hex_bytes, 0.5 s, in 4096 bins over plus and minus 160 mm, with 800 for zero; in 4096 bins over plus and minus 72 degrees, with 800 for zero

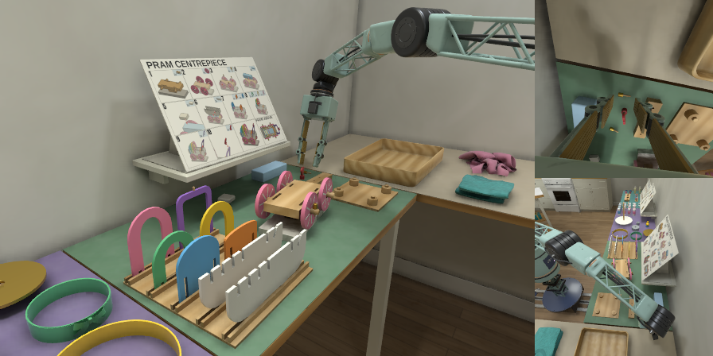R 162 403 1332, -19 94 -29, 83 0 -55, 52. Base. Camera 462, 0 34 94, 100 0 0

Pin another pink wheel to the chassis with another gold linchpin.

7FA7FE87180380C7EFB4C800800800
